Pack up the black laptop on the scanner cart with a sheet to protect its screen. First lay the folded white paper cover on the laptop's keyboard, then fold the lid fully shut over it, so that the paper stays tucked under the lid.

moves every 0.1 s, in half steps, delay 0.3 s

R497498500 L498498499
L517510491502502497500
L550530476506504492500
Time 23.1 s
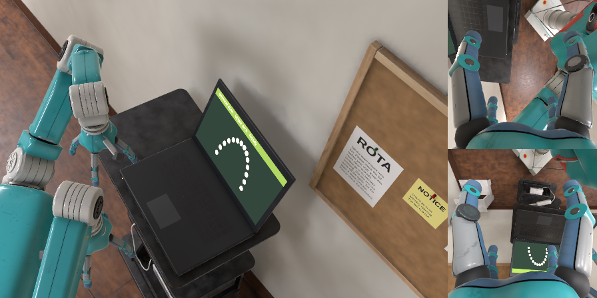C557 R454754350500600500511500599126t500427623i572500623m500572623r428500623e435735289 L449761411500600500489500401126t500573623i573500623m500427623r427500623e430743471

L573544463507504488500
L582548461508504486500
R500496500 L581550462508504486500e540502466
L580550464508504486500e539504464
L580548467508506486500e543508462
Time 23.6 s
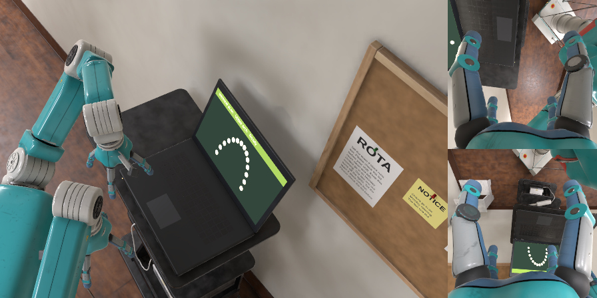C557 R454754350500600500511500599126t500427623i572500623m500572623r428500623e435735289 L463770404508600505486506401126t500573623i573500623m500427623r427500623e438743465

L583548466507506488500e544512461
L584550465507504488500
L583552464508504486500
L580550464508506486500
L579550466508506486500
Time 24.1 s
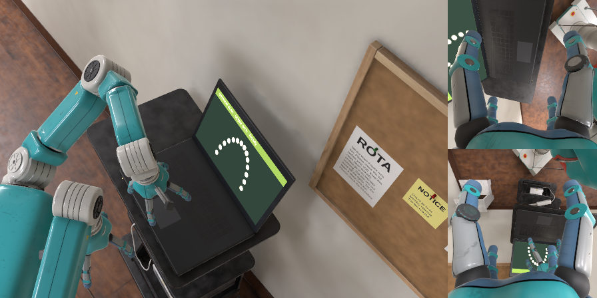C557 R454754350500600500511500599126t500427623i572500623m500572623r428500623e435735289 L487784395519597513483516403126t500573623i573500623m500427623r427500623e450746454

L581550470507504485500
L582552474507504488500
L583554476505504491500e532528454
L585556481505504491500
L581556485503502492500
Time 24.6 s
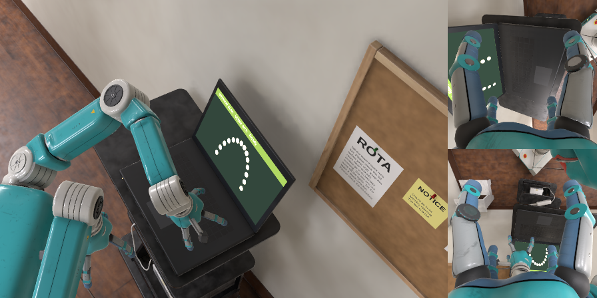C557 R454754350500600500511500599126t500427623i572500623m500572623r428500623e435735289 L510799386530593519481526405126t500573623i573500623m500427623r427500623e461753441

L577560490502502494500
L579558494501502496500
L582554499
L585554506
L584554511
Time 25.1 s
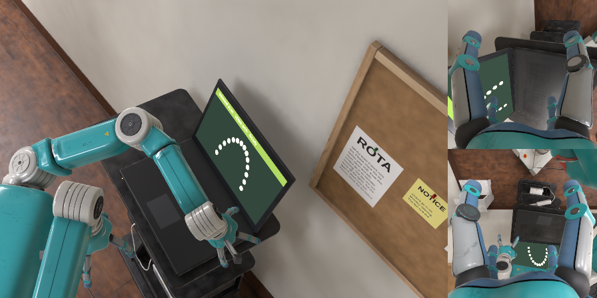C557 R454754350500600500511500599126t500427623i572500623m500572623r428500623e434735289 L533816383535591521481530406126t500573623i573500623m500427623r427500623e470764429

L575550509
L564542503
L551534500
L527518498
hold
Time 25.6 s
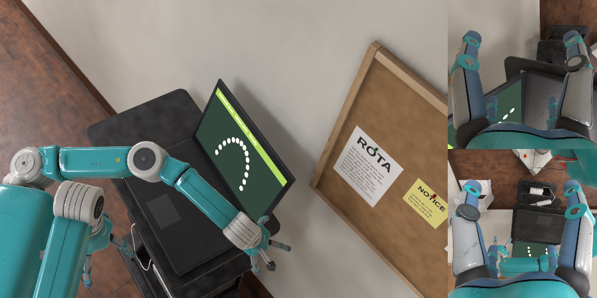C557 R454754350500600500511500599126t500427623i572500623m500572623r428500623e434735289 L555831384536591521481530406126t500573623i573500623m500427623r427500623e475781413

L499494502
hold
L493498502502500501500
L471508508502498514500
L448514514502496527500
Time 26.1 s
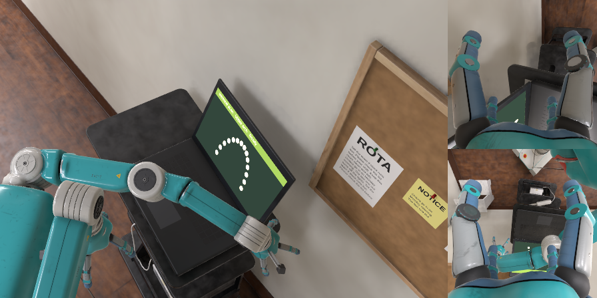C557 R453754350500600500511500599126t500427623i572500623m500572623r428500623e434735289 L558833384536591521481530406126t500573623i573500623m500427623r427500623e475785407

L437518519501496534500
L438520520501496534500
L438520517501496534500
L438520517501496534500
L438524523501496531500
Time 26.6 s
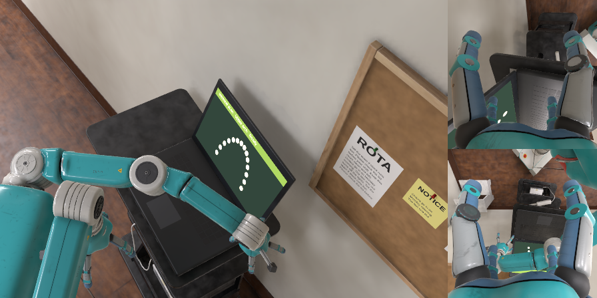C557 R454754350500600500511500599126t500427623i572500623m500572623r428500623e434735289 L546839388514596523477526406126t500573623i573500623m500427623r427500623e476785413

L442528528502496527500
L451536533501498518500
L464544533500500510500
L473538530
L480528522
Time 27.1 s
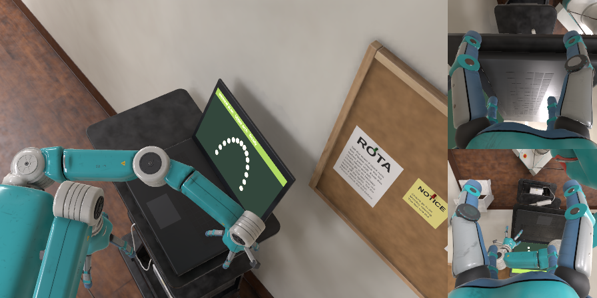C557 R454754350500600500511500599126t500427623i572500623m500572623r428500623e434735289 L530847395488596524473520406126t500573623i573500623m500427623r427500623e476788423

L487514513
hold
hold
hold
hold
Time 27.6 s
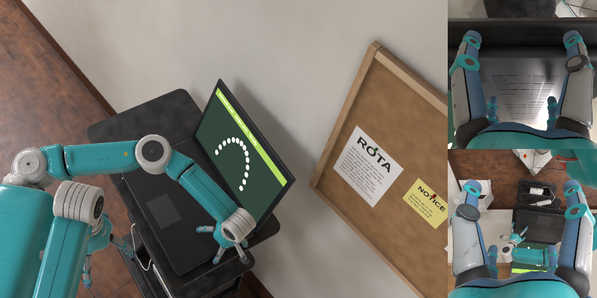C557 R454754350500600500511500599126t500427623i572500623m500572623r428500623e434735289 L525854400487596524473520406126t500573623i573500623m500427623r427500623e476790431

hold
L497492500
hold
L498492499
hold
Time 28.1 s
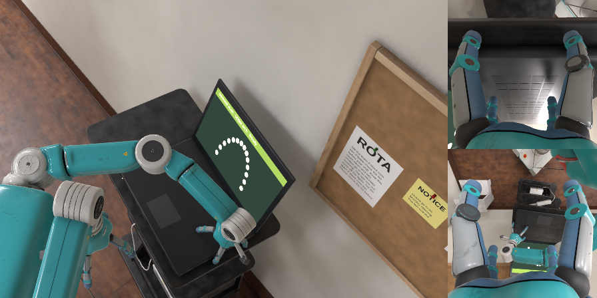C557 R454754350500600500511500599126t500427623i572500623m500572623r428500623e434735289 L525854399487596524473520406126t500573623i573500623m500427623r427500623e476790431

L497496500
hold
L495498506
L490498513
L484496520
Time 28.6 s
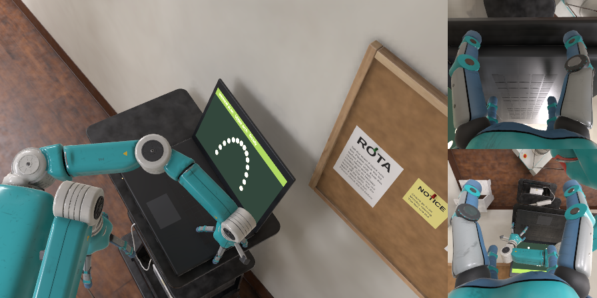C557 R454754350500600500511500599126t500427623i572500623m500572623r428500623e434735289 L525854399487596524473520406126t500573623i573500623m500427623r427500623e476789431

L480496525
L475496534
L468494543i498500501
L462494551t500498501
L459496557t500497501i497500501e478480559
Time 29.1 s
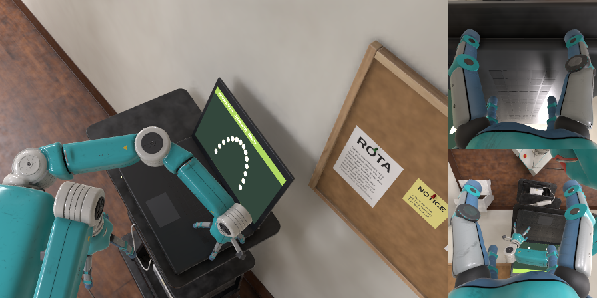C557 R454754349500600500511500599126t500427623i572500623m500572623r428500623e434735289 L522854404487596524473520406126t500574622i575500622m500427623r427500623e474788438

L459496562i496500502
L458496566i495500502
L456496568t500497501
L456498568i494500502
L455498569t500497501i494500502
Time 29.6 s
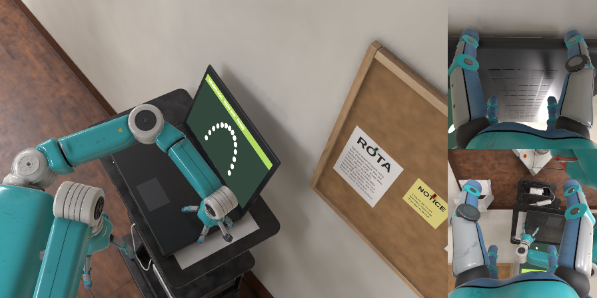C557 R454754349500600500511500599126t500427623i572500623m500572623r428500623e434735289 L512854418487596524473520406126t500574623i575500622m500427623r427500623e468783455

L455498569i493500502
L457498570t500497502i493500503
L458498572i493500503
L457498573t500495502i491500504
L456500568
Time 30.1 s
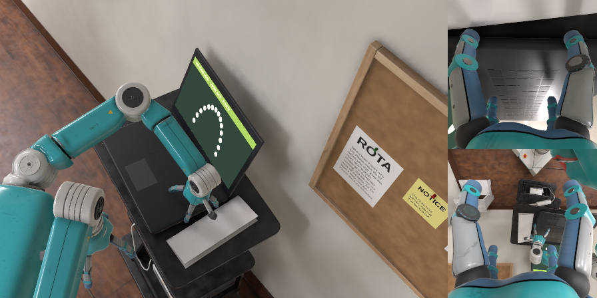C557 R454754349500600500511500599126t500427623i572500623m500572623r428500623e434735289 L502854435487596523473519406126t500574623i576500622m500427623r427500623e457781471

L459500557i490500504
L467500545
L473500534i489500504
L478498528t500495501
L485498519502498501500t500496501
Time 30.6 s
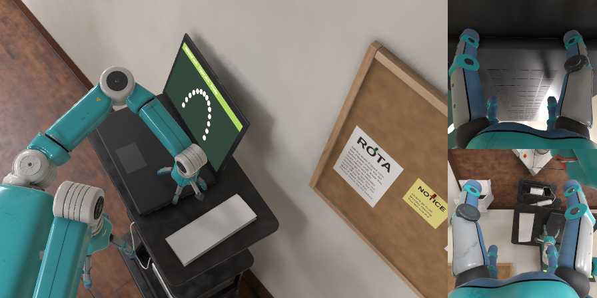C557 R454754350500600500511500599126t500427623i572500623m500572623r428500623e434735289 L493854449488596523473519406126t500573623i575500622m500427623r427500623e446780481

L491498511i489500503
Li490500503
Lt500499501
hold
Lt500500501
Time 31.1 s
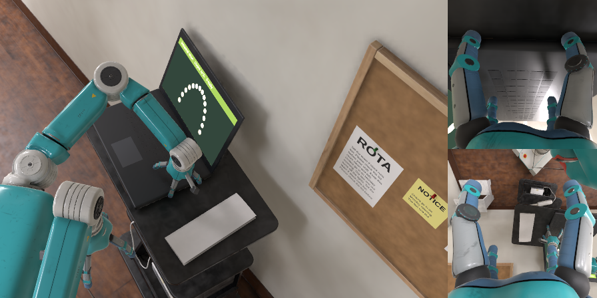C557 R454754349500600500511500599126t500427623i572500623m500572623r428500623e434735289 L490854452487596523473519406126t500570624i573500623m500427623r427500623e443779483

Lt500499500
Lt500500499
hold
Lt500502499i501500500r499500500
Li506500498r494500497
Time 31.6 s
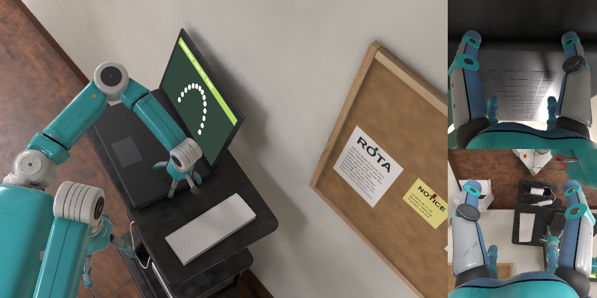C557 R454754350500600500511500599126t500427623i572500623m500572623r428500623e434735289 L490854452487596523473519406126t500571624i573500623m500427623r427500623e443779483

L496498505t500501500i509500496r488500494
Li510500494r485500491
Li516500489r486500491
Lr489500492
Li510500492r492500494
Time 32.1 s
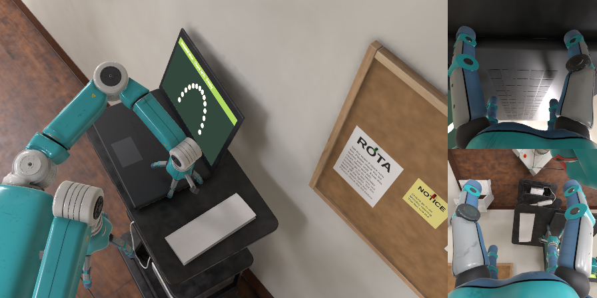C557 R454754350500600500511500599126t500427623i572500623m500572623r428500623e434735289 L490854453487596524473520406126t500574622i582500619m500427623r417500618e443779483

Lr494500495
Lt500498501r497500497
L502490494m500507500
L511476480m500512500
L522462463m500511500
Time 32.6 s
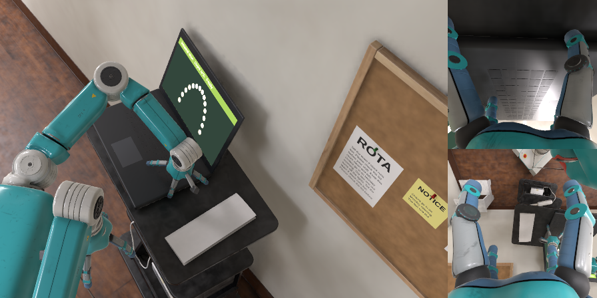C557 R454754350500600500511500599126t500427623i572500623m500572623r428500623e434735289 L490854453487596524474520406126t500574623i595500609m500427623r405500609e443779483

L532452447501496498500m500511500e537480463
L536452439502490497500m500511500e543482455
L536462439505480494500t500501500m500511500
L532472447507470491500m500511500
L531476451507466488500m500511500
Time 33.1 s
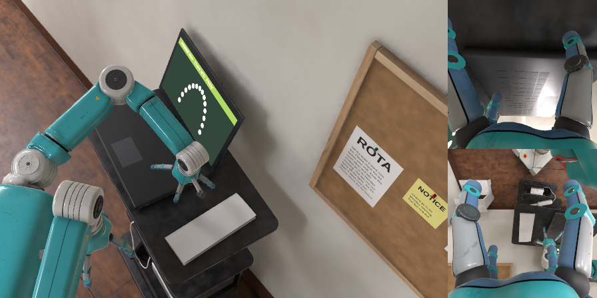C557 R454754350500600500511500599126t500427623i572500623m500572623r428500623e434735289 L497845442487596524477521405114t500572624i596500608m500444624r404500608e451776476

L529480451506468489500m500511500
L527480450506468489500m500512500
L530482450506466489500m500512500
L533484449507466491500m500512500
L536488445507468491500t500493501i500500501m500507498
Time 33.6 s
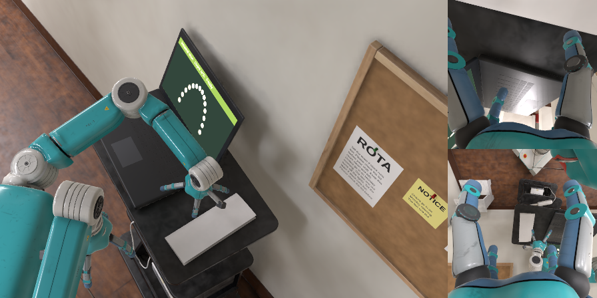C557 R454754350500600500511500599126t500427623i572500623m500572623r428500623e434735289 L506839428488596527508528404099t500573623i596500608m500460624r404500608e461775464

L542492434508468493500t500498500m500502500
L547500428508468496500t500491499m500503500
L553510424508468499500t500485499
L551516426507472501500t500482499m500503500
L545518431506476502500t500484499
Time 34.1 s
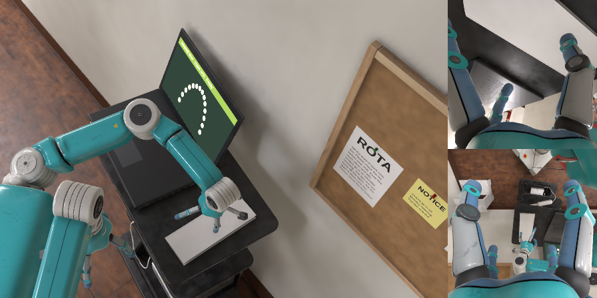C557 R454754350500600500511500599126t500427623i572500623m500572623r428500623e434735289 L517838412485594529539533414084t500568624i596500609m500471623r404500608e471777444

L531512448504482501500t500486500i500500499
L513504474503492500500t500488500
Lt500488500i501500499
Lt500488500
L499496502t500488500
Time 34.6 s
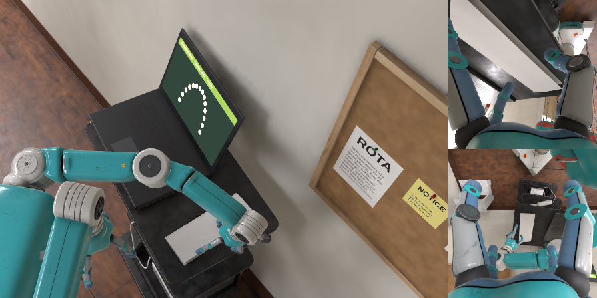C557 R454754349500600500511500599126t500427623i572500623m500572623r428500623e434735289 L527842396477592531554538425055t500542623i595500609m500473623r404500608e476787416

Lt500493498i499500502m500511496r500500501
L498496499t500501500i500500501m500501500
L490516510t500496499i499500501m500504499
L478542521t500489497i497500502m500511496r504500504
L477552525t500497500i500500499m500496501r500500499
